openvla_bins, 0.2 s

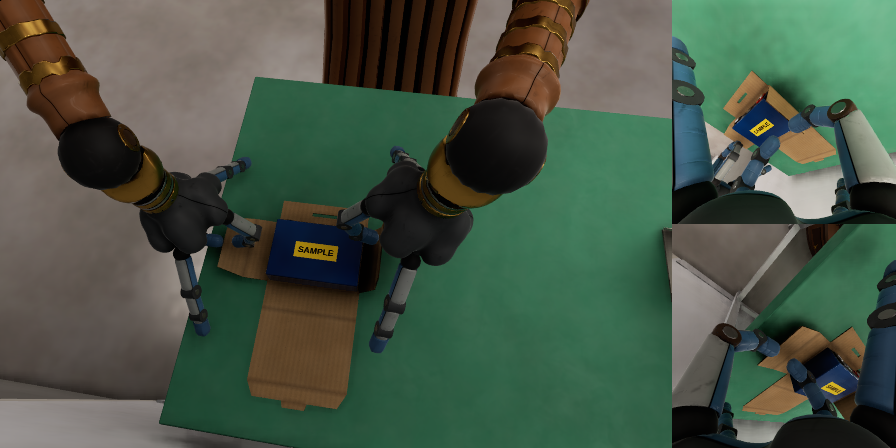R -177 32 733, 31 40 87, 94 1 -34, 21, tips 0 -21 164, 146 0 157, 0 19 162, -146 0 157. L 71 27 634, -24 33 91, 96 22 17, 24, tips 0 22 163, 144 0 159, 0 -22 163, -146 0 157. Base. Camera 708, -3 -38 -93

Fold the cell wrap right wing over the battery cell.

131 126 121 128 128 128 25 128 128 128 128 128 128 128 128 128 128 128 128 128 128 128 128 128 128 32 128 128 128 128 128 128 128 128 128 128 128 128 128 128 128
